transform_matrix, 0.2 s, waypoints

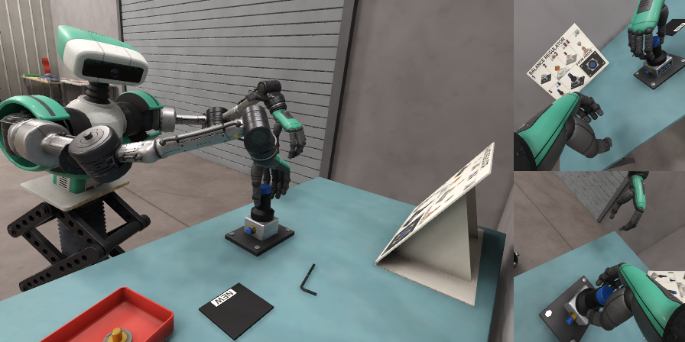R 673 -96 111, 0 1 -100, 11 99 1, 49, tips 15 15 124, 22 78 125, 4 79 125, -13 79 122, -27 81 110. L 660 175 163, 0 0 -100, -88 47 0, 45, tips 15 -17 125, 21 -76 126, 4 -76 125, -12 -76 122, -28 -79 109. Camera 849 -761 399, -27 91 -31, 95 31 7
right matrix: -0.994 0.113 0.000 0.673 0.113 0.994 0.007 -0.096 0.001 0.006 -1.000 0.111; gripper: 0.049; thumb: 0.015 0.015 0.124; index: 0.022 0.078 0.125; middle: 0.004 0.079 0.125; ring: -0.013 0.079 0.122; little: -0.027 0.081 0.110
left matrix: -0.467 -0.884 0.001 0.660 -0.884 0.467 0.000 0.175 0.000 -0.001 -1.000 0.163; gripper: 0.045; thumb: 0.015 -0.017 0.125; index: 0.021 -0.076 0.126; middle: 0.004 -0.076 0.125; ring: -0.012 -0.076 0.122; little: -0.028 -0.079 0.109

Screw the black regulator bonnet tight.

right matrix: -0.996 0.087 0.005 0.673 0.087 0.996 0.001 -0.097 -0.005 0.001 -1.000 0.112; thumb: 0.015 0.016 0.124; little: -0.028 0.081 0.109
left matrix: -0.468 -0.884 0.001 0.660 -0.884 0.468 0.000 0.175 0.000 -0.001 -1.000 0.163; ring: -0.012 -0.077 0.122
